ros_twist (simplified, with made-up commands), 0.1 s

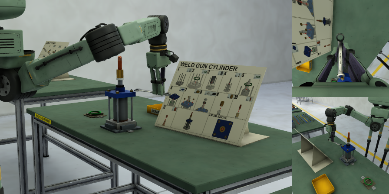R 741 -100 173, 9 5 -99, -96 -26 -10, 12. Base. Camera -196 -1355 408, 56 81 -17, 82 -57 0

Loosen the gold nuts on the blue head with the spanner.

twist: {linear: {x: -0.046, y: 0.038, z: 0.004}, angular: {x: 0.23, y: -0.43, z: -0.09}}
gripper: {position: 0.000}
cmd_vel: {linear: {x: 0.000, y: 0.000}, angular: {z: 0.00}}
